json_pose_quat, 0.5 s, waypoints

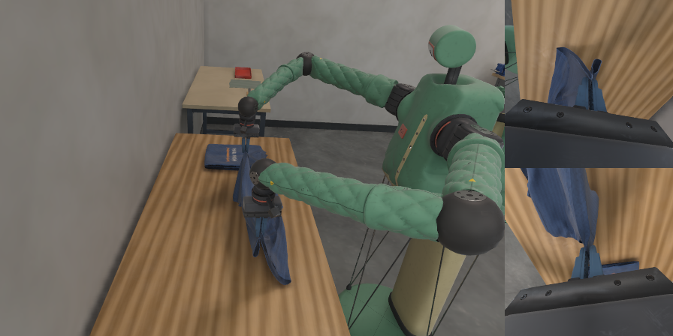R 757 -263 228, 1 0 -100, 100 4 1, 5. L 729 330 229, 0 0 -100, 100 7 0, 4. Base. Camera 835 1176 910, -7 -88 -47, -100 5 6
{"right": {"position": [0.757, -0.263, 0.228], "rotation": [0.001, 0.694, 0.720, 0.003], "gripper": 0.005}, "left": {"position": [0.729, 0.330, 0.229], "rotation": [0.002, -0.680, -0.733, -0.001], "gripper": 0.004}, "base": [0.000, 0.000, 0.000]}

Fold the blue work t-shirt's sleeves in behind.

{"right": {"position": [0.709, -0.264, 0.308], "rotation": [0.002, 0.700, 0.714, -0.002], "gripper": 0.000}, "left": {"position": [0.693, 0.331, 0.310], "rotation": [0.004, -0.691, -0.723, 0.001], "gripper": 0.000}}
